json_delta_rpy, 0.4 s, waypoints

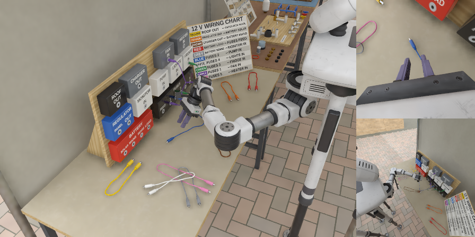R 734 101 86, 34 36 -87, 79 -61 6, 28. Base. Camera 145 1166 1051, 39 -69 -61, -88 -46 -4

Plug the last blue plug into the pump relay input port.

{"arm": {"position": {"x": 36.2, "y": 53.8, "z": -37.4}, "rotation": {"roll": 2.5, "pitch": 2.5, "yaw": 16.7}}}
